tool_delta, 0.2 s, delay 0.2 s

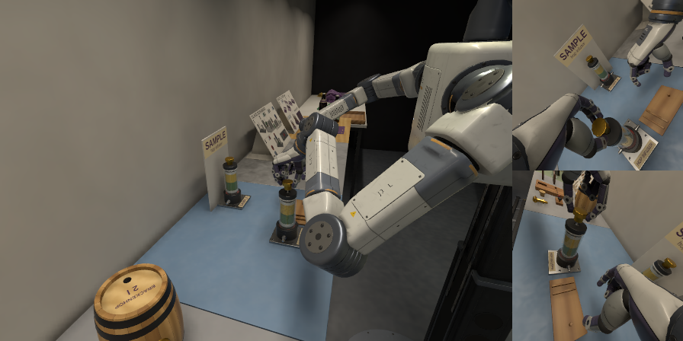R 138 475 934, 8 98 -16, -86 -1 -50, 41, tips 15 8 125, 15 85 126, 6 43 74, -10 40 66, -21 39 60. L 89 393 753, -1 100 0, 77 0 -63, 29, tips 15 -26 124, 24 -70 125, 6 -69 125, -10 -43 56, -22 -42 51. Base. Camera 608, -1 42 91, 100 4 0

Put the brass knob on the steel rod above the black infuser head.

R500500500500500500499t500500500i500501500m500500500r500500500l500500500 L500500503500500500485t501488497i499507498m500506498r500500500l500500500 B500500500
